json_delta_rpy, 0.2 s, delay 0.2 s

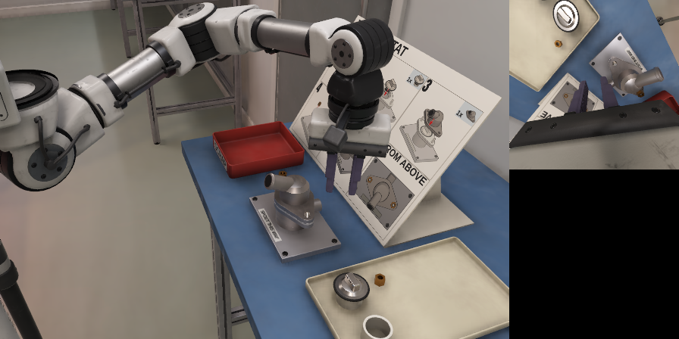R 644 -275 131, 0 0 -100, -73 68 0, 24. Camera 231 -688 568, 42 69 -58, 86 -52 0

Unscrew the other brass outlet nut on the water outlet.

{"arm": {"position": {"x": -0.3, "y": 18.9, "z": 1.6}, "rotation": {"roll": -0.1, "pitch": -0.1, "yaw": -6.5}}}
